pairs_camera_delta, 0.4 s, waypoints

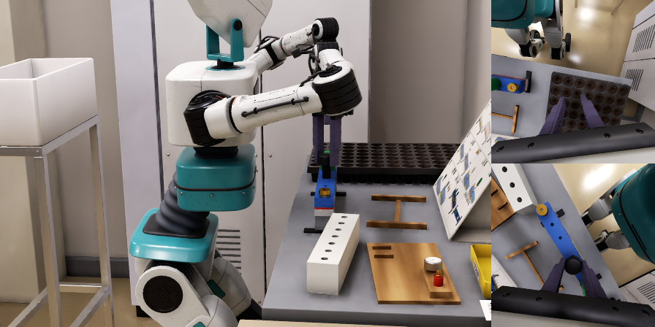R 201 -10 1900, 2 97 26, -68 -17 71, 38. L 233 -130 2221, 3 97 26, -17 -25 95, 38. Base. Camera 615, -3 -97 -25

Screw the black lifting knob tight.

R: position x=+0 y=-1 z=+0 rotation rx=+1.0 ry=+36.3 rz=+9.5 grip=-5 | L: position x=+0 y=+0 z=+0 | base forward=+0 left=+0 turn_left=+0.0
